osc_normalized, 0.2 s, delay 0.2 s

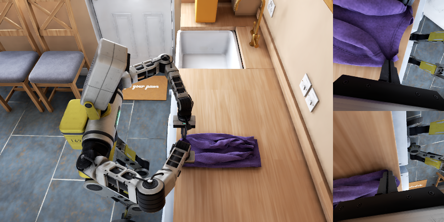R 392 -83 925, 0 21 -98, -100 1 0, 2. L 403 77 925, -1 -20 -98, -100 1 0, 2. Base. Camera 387 -644 1998, -6 64 -77, 100 4 -4

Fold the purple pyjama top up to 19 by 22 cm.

[-0.015, -0.003, 0.070, 0.000, 0.000, 0.000, 1.00, -0.017, 0.002, 0.067, 0.000, 0.000, 0.000, 0.98, 0.000, 0.000, 0.000]
